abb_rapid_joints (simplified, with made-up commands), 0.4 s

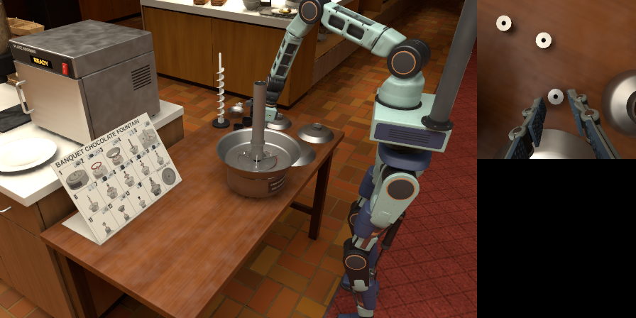R joints 19 68 -2 92 44 16 -90, 554 -144 41, 20 11 -97, 47 -88 0, 36. Torso joints 454. Base. Camera 151 1313 923, 27 -80 -54, -95 -33 1
MoveAbsJ [19.1,68.2,-1.6,91.6,44.1,15.9,-89.9], v10, fine, tool0;
g_MoveTo 36.3;
Set_torso [453.6];
Set_base [0.0,0.0,0.0];

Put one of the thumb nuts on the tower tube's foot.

MoveAbsJ [19.7,70.7,-0.5,89.6,45.0,14.8,-91.2], v50, fine, tool0;
Set_torso [454.5];
